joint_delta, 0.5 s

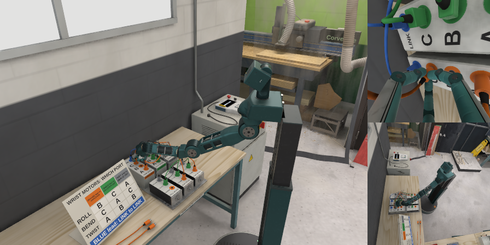R joints -2 54 38 -57 -57 -86, 777 -76 144, 50 -15 -85, -33 88 -35, 10, tips 0 -15 153, 5 3 148, -17 10 154. Torso joints 699. Base. Camera 87 1326 1252, 22 -85 -48, -97 -24 -2

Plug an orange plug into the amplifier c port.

R501510457483517531490t500519490i489493492m525485485 B500500500
